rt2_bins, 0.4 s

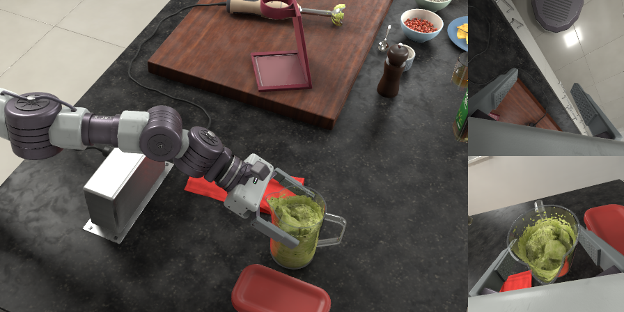R 701 -749 111, 68 -57 -47, -65 -76 0, 104. L 446 -14 242, 0 0 -100, 0 100 0, 104. Camera 325 -1323 1025, 26 62 -74, 93 -36 2

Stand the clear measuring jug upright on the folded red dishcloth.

0 128 128 128 128 128 128 71 128 128 128 128 128 128 0
